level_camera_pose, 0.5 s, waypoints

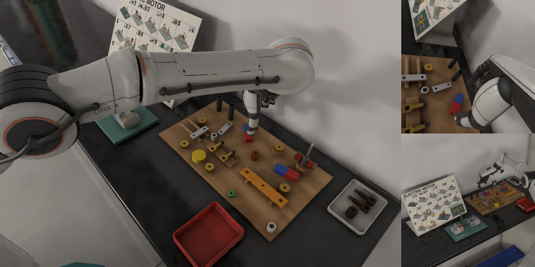R 133 525 561, -1 100 2, 0 -2 100, 52, tips 22 16 177, 21 117 178, 9 62 106, -14 57 94, -30 55 85. Base. Camera 606, -1 73 69, 100 1 0
R533631390499600502500498600052t500500500i500500500m500500500r500500500l500500500 B500500500

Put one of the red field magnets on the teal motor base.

R534640389500600502500498600046t500502500i500498500m500500499r500500499l500501499
